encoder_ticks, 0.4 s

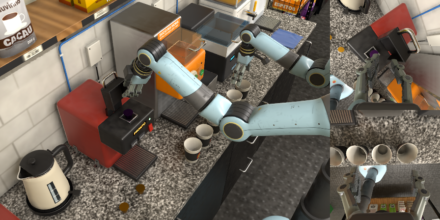R joints 27 0 81 0 -108 0, 515 -241 200, 0 0 -100, 0 -100 0, 104. L joints 54 8 66 9 -90 51, 717 308 415, 50 -2 -86, 70 -58 42, 30. Torso joints 749. Camera 99 959 1177, 41 -59 -70, -82 -57 0
2357,2048,2966,2048,820,2048,104,2666,2142,2798,2146,1020,2628,30,749

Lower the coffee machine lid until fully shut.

2357,2048,2966,2048,820,2048,104,2712,2141,2771,2145,1046,2822,30,749
